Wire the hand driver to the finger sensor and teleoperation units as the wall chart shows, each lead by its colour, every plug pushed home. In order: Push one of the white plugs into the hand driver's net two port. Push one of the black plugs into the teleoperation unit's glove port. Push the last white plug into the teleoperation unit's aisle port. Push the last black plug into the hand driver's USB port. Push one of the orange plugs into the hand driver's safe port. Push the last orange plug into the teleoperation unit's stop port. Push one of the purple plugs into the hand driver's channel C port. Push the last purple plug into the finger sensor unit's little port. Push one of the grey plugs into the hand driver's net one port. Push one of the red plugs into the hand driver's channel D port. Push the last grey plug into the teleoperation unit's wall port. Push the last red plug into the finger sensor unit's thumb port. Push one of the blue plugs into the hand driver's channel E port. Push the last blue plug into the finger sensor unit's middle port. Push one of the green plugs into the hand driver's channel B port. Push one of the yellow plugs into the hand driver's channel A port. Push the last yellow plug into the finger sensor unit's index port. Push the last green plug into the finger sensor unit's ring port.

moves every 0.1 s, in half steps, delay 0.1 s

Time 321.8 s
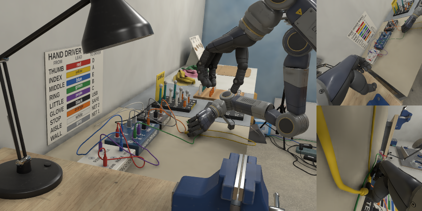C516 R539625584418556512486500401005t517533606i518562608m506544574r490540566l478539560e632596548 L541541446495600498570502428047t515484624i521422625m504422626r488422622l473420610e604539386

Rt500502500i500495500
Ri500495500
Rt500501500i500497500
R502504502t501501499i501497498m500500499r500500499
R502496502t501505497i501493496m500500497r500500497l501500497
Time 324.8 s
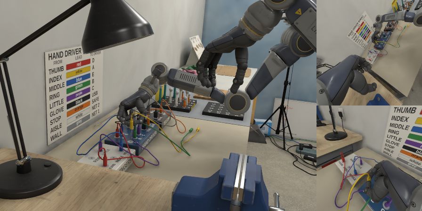C516 R484603530509583445401501485001t518535606i518557608m507545563r490543556l478542551e579578550 L541541446495600498570502428047t515484624i521422625m504422626r488422622l473420610e604539386

R504526502t501510495i502490494
R502510502t500506497i501493496
R502502502500500502500t500505498i501494497
hold
hold
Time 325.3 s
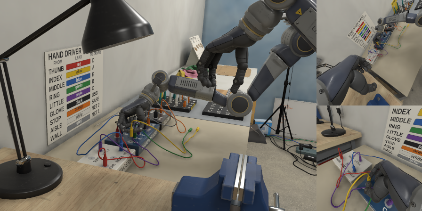C516 R484608531508583445401500486001t517535606i518557608m507545563r490543556l478542551e581580550 L541541446495600498570502428047t515484624i521422625m504422626r488422622l473420610e604539386

R500502502496500500500
R500504502494500502500
R500506502496500502500
R502506500
R502506500
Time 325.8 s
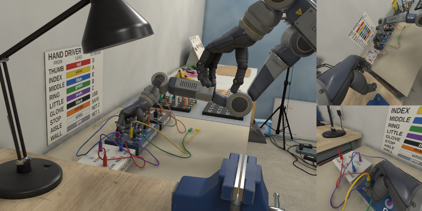C516 R484610531507581442401499486001t517535606i518557608m507545563r490543556l478542551e581580551 L541541446495600498570502428047t515484624i521422625m504422626r488422622l473420610e604539386

R502506500
R502506500
hold
R502504502
Rt501506497i502493496
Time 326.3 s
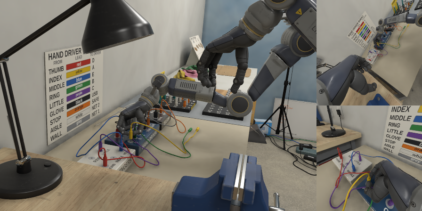C516 R484611531507581442401499486001t517535606i518557608m507545563r490543556l478542551e581580551 L541541446495600498570502428047t515484624i521422625m504422626r488422622l473420610e604539386

Rt501508497i502492496
Rt501509496i502491495
Rt501510495i501490494
R502500500504500500500t502515492i502486491m500500501
R502500500512500501500t502519489i503482488
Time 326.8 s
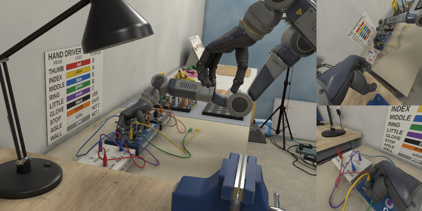C516 R484611531507582443401499486001t518535606i518557608m507545563r490543556l478542551e581580551 L541541446495600498570502428047t515484624i521422625m504422626r488422622l473420610e604539386

R502502500514500501500t502520488
R504508500
R504514500i504481487m500500499
R504518500
R504518500
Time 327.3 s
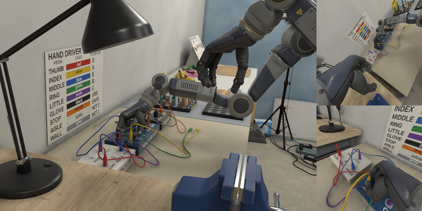C516 R484612531506585449401499486001t518535606i519557608m507545563r490543556l478542551e582581550 L541541446495600498570502428047t515484624i521422625m504422626r488422622l473420610e604539386

R506522500
R506526500
R506530498
R506526500
hold
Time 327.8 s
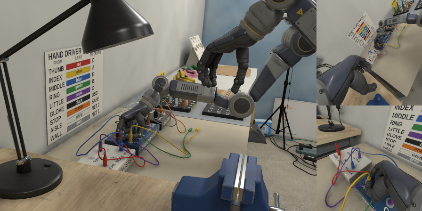C516 R484614531505585448401498487001t519535606i519557608m507545562r490543556l478542551e582581550 L542541445495600498570502428047t515484624i521422625m504422626r488422622l473420610e604539386

hold
hold
hold
R504512498
R502502500
R500498500
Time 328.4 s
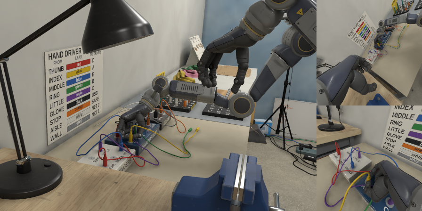C516 R484614531506586449401499487001t519535606i519557608m507545562r490543556l478542551e582581550 L541541445495600498570502428047t515484624i521422625m504422626r488422622l473420610e604539386

R500494500
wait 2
R502496500
R502498500t501516490i503485489m500500502r500499501l500500501
Rt500506496i501496495m500499506r500498503l501497503
Rt499497499i499506498m500501508r500496507l501498505
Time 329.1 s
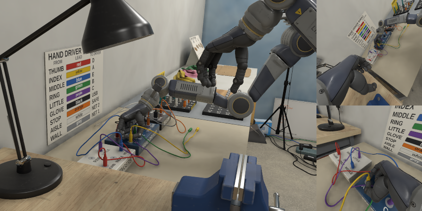C516 R484614531507586449401499486001t518535607i519556609m507545563r490543556l478542551e582581550 L541541446495600498570502428047t515484624i521422625m504422626r488422622l473420610e604539386

R502494500502500500500t499495500i499508499m500499510r500498506l501498507
R504490500t500494501i499509501m500498505
R504490500502500500500t500496501i499506501m500499504r500500502
R504492502502500498500t500499500i499504500r500500502l500500502
R504494502i499502500r500500502
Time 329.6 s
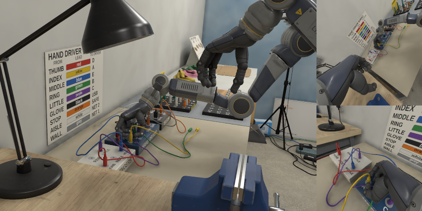C516 R484612531507586450401500486010t518529607i518566608m507543574r490540564l479539559e582581550 L541541446495600498570502428047t515484624i521422625m504422626r488422622l473420610e604539386

R502496502r500500502
Ri500500501
Ri500499500
Rt500504500i500497500
Ri501495500
Ri501495500
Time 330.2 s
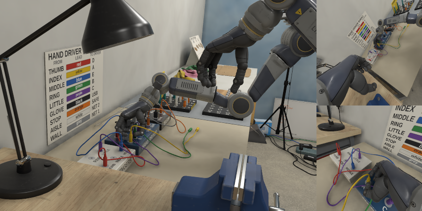C516 R484612531507587450401501486008t518531606i517565608m507543575r490540566l479539560e582581550 L541541446495600498570502428047t515484624i521422625m504422626r488422622l473420610e604539386

Ri501495500
Rt500501500i500495500
Rt500501500i500495500
Rt500502500i501495500
Rt500503500i500500499
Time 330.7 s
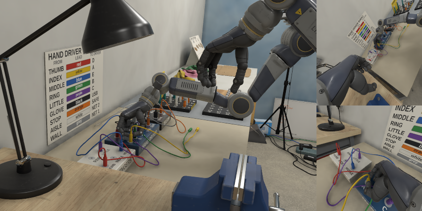C516 R484612531507586450401500487001t518534607i519557609m507543575r490540566l479539560e582581550 L541541446495600498570502428047t515484624i521422625m504422626r488422622l473420610e604539386

Rt500504500i500501499
Rt500506497i501492496m500500498r500501499l500500499
Rt501512492i503485492m500500497r500500497l501500497
Rt502517488i504480488m500500497
Rm500500497r500500497
Rm500500497r500500497l501500497
Rt502518488i504481487m500500497
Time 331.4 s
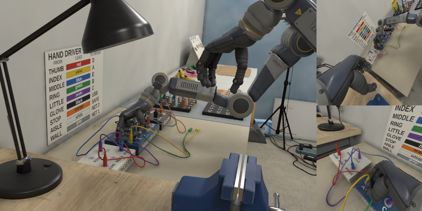C516 R484612531507586450401500487000t518536607i519557608m507544571r490540562l479539557e582581550 L541541446495600498570502428047t515484624i521422625m504422626r488422622l473420610e604539386

Rm500500497r500500497
R502500502t502519488i504480487m500500497r500501497l500500498
R502502502
R502508500m500500497r500501498l500501498
R504512500
R504516500
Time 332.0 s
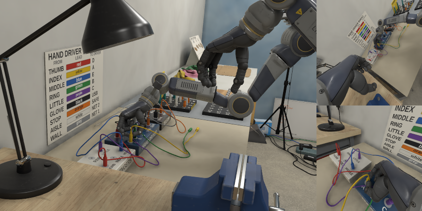C516 R484612531507586450401500487000t518536607i519557609m507544566r490541558l479539553e582581550 L541541446495600498570502428047t515484624i521422625m504422626r488422622l473420610e604539386

R506520500m500501498r499501499l500501499
R506524500
R506528500
R508530498t502519488r500501499l500501499
R508530498
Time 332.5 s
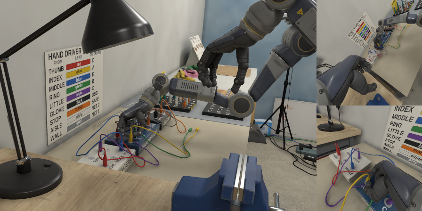C516 R484613531506586450401499487000t518536606i519557608m507545563r490542557l478541552e582581550 L542541446495600498570502428047t515484624i521422625m504422626r488422622l473420610e604539386

hold
hold
R506512496
R502502498
R502498498
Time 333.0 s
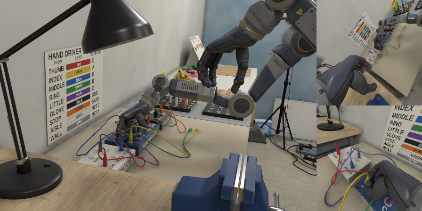C516 R484613532506586450401499487000t518536606i519557608m507545563r490542556l478542551e582581550 L541541446495600498570502428047t515484624i521422625m504422626r488422622l473420610e604539386

R502494498
hold
hold
R502496500
R502496502
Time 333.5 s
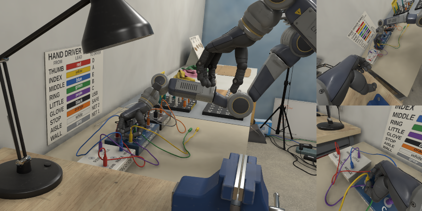C516 R484613532507586450401501486000t518536607i518556609m507545563r490542556l478542551e582581550 L541541446495600498570502428047t515484624i521422625m504422626r488422622l473420610e604539386

R504500502
R504504500t502520487i504480485r500501499
R504510500
R506514498
R506518498
R508522498
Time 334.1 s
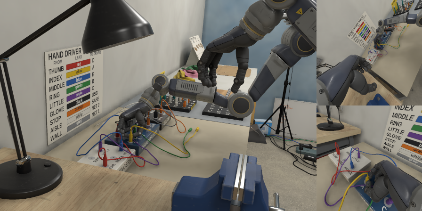C516 R484613532506586450401499487000t518536607i519556609m507545563r490543556l478542551e582581550 L541541446495600498570502428047t515484624i521422625m504422626r488422622l473420610e604539386

R508526496
R508530496
hold
R510528497
hold
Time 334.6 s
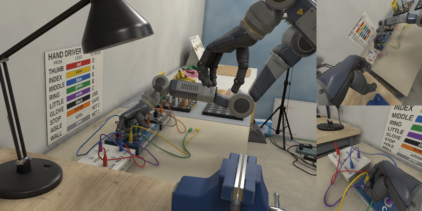C516 R484614532505586450401499487000t518535606i519556608m507545563r490543555l478542551e582581550 L542541446495600498570502428047t515484624i521422625m504422626r488422622l473420610e604539386

hold
R506512498
R504502500
R502496500
R502494500
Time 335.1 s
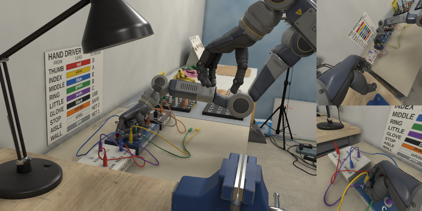C516 R484614532507586450401500487000t517536607i519556609m507545563r490543555l478542551e582581551 L541541446495600498570502428047t515484624i521422625m504422626r488422622l473420610e604539386

R504492500
hold
R502494500
hold
hold
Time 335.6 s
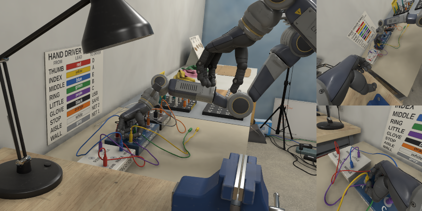C516 R484614532507587450401501487000t517536607i519556609m507545563r490543555l478542551e582581550 L541541446495600498570502428047t515484624i521422625m504422626r488422622l473420610e604539386

R502496500t503514491i503486490m500500502r500499502l500499501
R502496502t501504498i500498496m500499507r500498506l501499503
R501478512t501495500i499507498m499498508r500498509l501498507
R501452522t501493501i499509499m499499506l500499505
R502416528504502500500t501492501i499510500r500499505
R512392531510506501500t500494499i499506500m500500502r500500502l500500502
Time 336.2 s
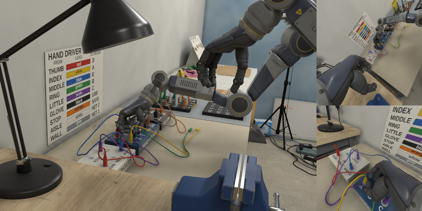C516 R484609534507586450401500487004t518533607i518561607m506543571r490541564l479540557e581580551 L541541445495600498570502428047t515484624i521422625m504422626r488422622l473420610e604539386

R538398540526514501500t500499499i500501500m500500502
R565420552540524500500i500498500m500501503r500500501
R585454561548530499500t499502500i500498501m500501502l500500501
R594484569550532497500
R594500571550532493500t500501500i500499500
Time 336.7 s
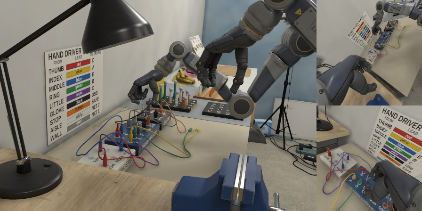C516 R498586550498598480400499507010t518529606i517565608m506544574r490540566l478540559e587585552 L541541446495600498570502428047t515484624i521422625m504422626r488422622l473420610e604539386

R588504569553532487500
R585504567553534483500
R585502567551534483500
R585504567549532479500
R584506569547532475500
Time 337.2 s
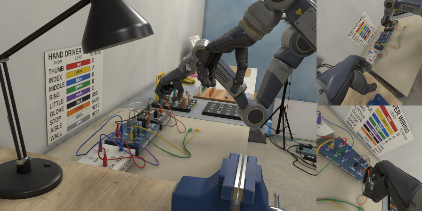C516 R520586568508597523407499536009t518530607i518564608m506544574r490540566l478540559e596589553 L541541446495600498570502428047t515484624i521422625m504422626r488422622l473420610e604539386

R586506573548534473500
R586516575546534470500
R575550566542532466500
R559584553538530468500
R538604534527522475500
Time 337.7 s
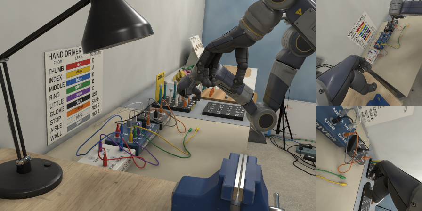C516 R545593590546571553424500565009t518530606i518564608m506544574r490540566l478540559e609594555 L541541446495600498570502428047t515484624i521422625m504422626r488422622l473420610e604539386

R519604517517512485500
R510578507
R506546502502500498500
R506520502
hold
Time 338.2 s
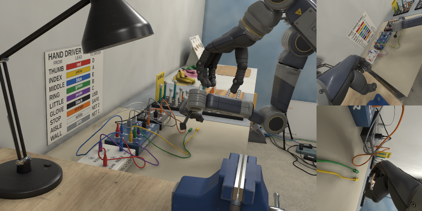C516 R549612594557560556430500571009t518530606i518564608m506544574r490540566l478540559e614595555 L541541446495600498570502428047t515484624i521422625m504422626r488422622l473420610e604539386

hold
hold
R504510504
R510520507498502500500t500502499i501497499m500500499r500500499l501500500
R514528509t499500500i500499500m500500501
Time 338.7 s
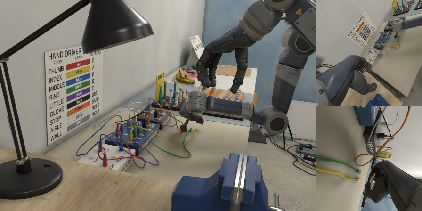C516 R550615594557560556430500571009t518530606i518564608m506544574r490540566l478540559e615595554 L541541446495600498570502428047t515484624i521422625m504422626r488422622l473420610e604539386

R515534511t500503499i500497499m500500499
R513536513t500500501i500500501m500500501
R509534511
R506524508500502502500t500499500
R504514504
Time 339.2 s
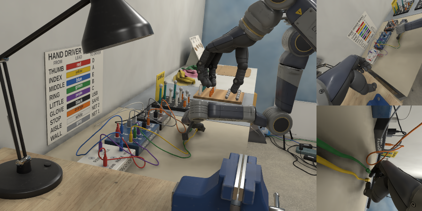C516 R553624597558560555431500572007t518531607i518563608m506543574r490540566l479540559e619596554 L541541446495600498570502428047t515484624i521422625m504422626r488422622l473420610e604539386

R502506502
Ri499500499
hold
hold
hold
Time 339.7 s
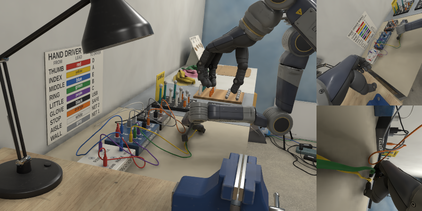C516 R553625597557561555431500572007t517531606i518563607m506543574r490540566l479540559e620596554 L541541446495600498570502428047t515484624i521422625m504422626r488422622l473420610e604539386

Rt501500501
Rt501503501i500497501
Rt500504501i500496501
R502502502t501504500i501495500
Ri501494500
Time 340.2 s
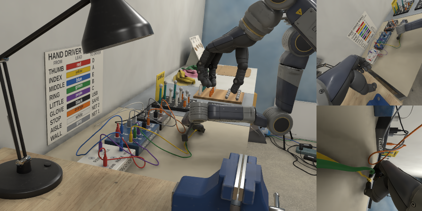C516 R553625597557561555431500572004t517534607i518561608m506543574r490540566l479540559e619596554 L541541445495600498570502428047t515484624i521422625m504422626r488422622l473420610e604539386

Rt501499499i501498499
Rt501504498i501494497m500500498r500500498l500500499
Rt501509495i502490494m500500497r500500497l500500497
Rt501510495i502489494m500500497
Rm500500497r500500497
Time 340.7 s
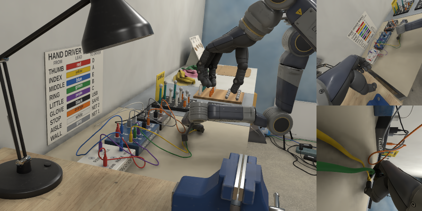C516 R553625597557561555431500572000t518535605i519558608m506544572r490540563l479540557e619596554 L541541446495600498570502428047t515484624i521422625m504422626r488422622l473420610e604539386

Rt501509496m500500497r500500497l501501498
Rm500500497l501501498
Rm500500497r500500497l500501498
hold
R502502500t501509495i502489494m500500497r500501497l500500498
R502488498
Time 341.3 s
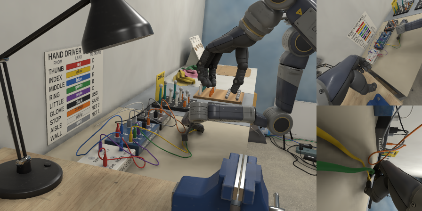C516 R553625597557561555431500572000t518536605i519559608m506544567r490540559l479541554e619596554 L541541446495600498570502428047t515484624i521422625m504422626r488422622l473420610e604539386

R500470494m500500497l500501498
R491444473t500507497i501492496r499501499l500501498
R481424449498498500500t500504499i501495498m500501498r499501499
R474418426492492508500t500504498i501494497
R471422410481484517500t500505497i501493496m500501499r500501499
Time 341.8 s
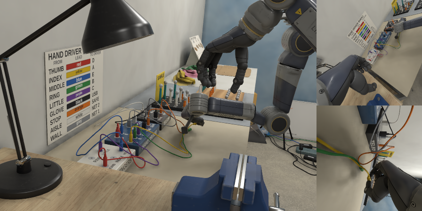C516 R550614591557561555430500572000t518536606i518558608m506544564r490542557l478542551e616595554 L541541446495600498570502428047t515484624i521422625m504422626r488422622l473420610e604539386

R467430406473480523500t500507497i501492496r500502499
R463438404471478524500t501508496i502491495
R457450402467476524500t501509496i502490495
R449460401463474524500t501510495i502489494
R445468403461474524500
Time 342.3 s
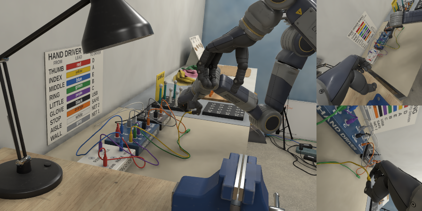C516 R539596564532583546417500556001t518535606i518558608m506545563r490543556l478542551e606593551 L541541446495600498570502428047t515484624i521422625m504422626r488422622l473420610e604539386

R443474403457474524500t501511494
R443478405455472522500
R441480405453470517500
R439480405453470515500
R437480406451472515500
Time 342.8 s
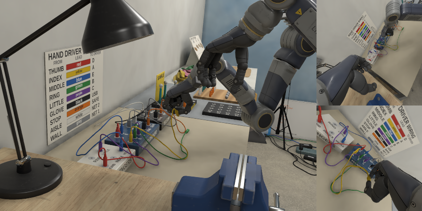C516 R520589532504600509404501529001t518535606i518558608m506545563r490543556l478542551e596589545 L541541446495600498570502428047t515484624i521422625m504422626r488422622l473420610e604539386

R431484410451472511500e468484494
R422486416452472507500
R410488429452474505500
R399492442454476506500
R392500454458478504500
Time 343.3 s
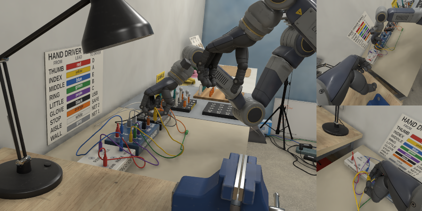C516 R501585509500595470400502504001t518535606i518557608m506545563r490543556l478542551e587584543 L541541445495600498570502428047t515484624i521422625m504422626r488422622l473420610e604539386

R392508462462480500500
R408540469470486500500
R429576478480492501500
R460592490488496501500
R486588501
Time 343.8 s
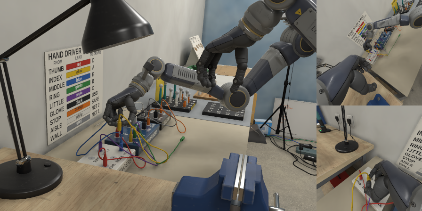C516 R476593496509582443401501486001t518535606i518557608m506545563r490543556l478542551e572571541 L541541446495600498570502428047t515484624i521422625m504422626r488422622l473420610e604539386

R500570506
R502546504
R502524504
hold
hold
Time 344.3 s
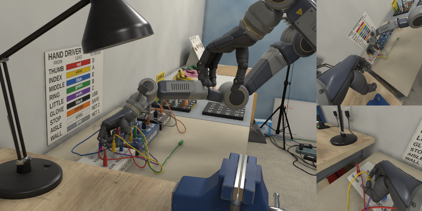C516 R473608496508581442401500486001t518535606i518558608m506545563r490544556l478542551e572571542 L541541445495600498570502428047t515484624i521422625m504422626r488422622l473420610e604539386

hold
R504502502
hold
R504504502496500498500
R504506504492500498500
R502506504
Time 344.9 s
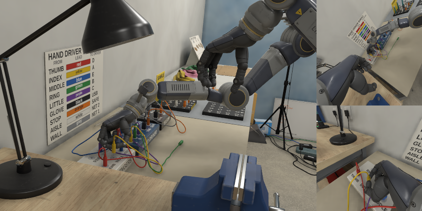C516 R474609496509580441401500486001t518535606i518558608m506545563r490544556l478542551e572571542 L541541445495600498570502428047t515484624i521422625m504422626r488422622l473420610e604539386

R502508502t501510496
R502506502t501509496i502491494
R504506502t501508496i502492495
R504506502t500509496i502490495
R504506502t500510495i502489494
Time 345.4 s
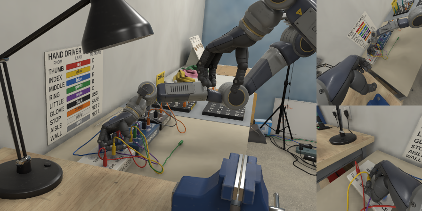C516 R474611496509579439401500486001t518536606i519558608m506545563r490544555l478542551e572571542 L541541445495600498570502428047t515484624i521422625m504422626r488422622l473420610e604539386

R502506500t501511494i502488493
hold
hold
R504504502t501511495
hold
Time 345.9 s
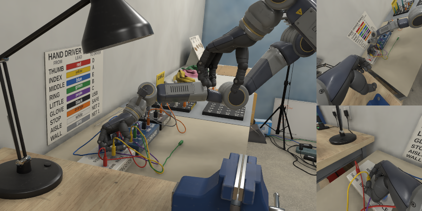C516 R473611496509579439401500486001t518536606i519557609m506545563r490544555l478542551e572571542 L541541446495600498570502428047t515484624i521422625m504422626r488422622l473420610e604539386

R504504502500500500500t501513493i503487491
R504504500508500500500t502518490i504482488
R504504500518500503500t502519489
R504502500522500503500i504481487
R504504502522500501500
